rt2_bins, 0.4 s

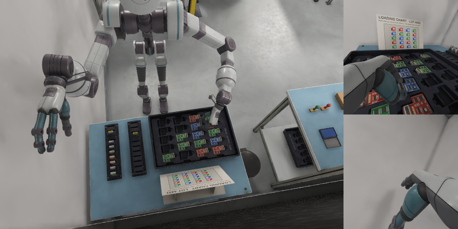R 930 -233 903, 81 0 -59, 59 -1 81, 119, tips 21 -14 152, 30 130 154, 6 130 154. L 580 374 61, 4 -61 -79, -100 -6 0, 13, tips 22 -33 153, 23 -79 155, 9 -55 79. Base. Camera 1155 101 1582, -40 3 -92, 5 100 2

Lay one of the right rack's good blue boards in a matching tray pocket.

0 128 128 128 128 128 128 0 128 128 128 128 128 128 128 128 128 128 128 127 128 128 128 225 126 144 132 125 111 133 128 128 128 128 128 128
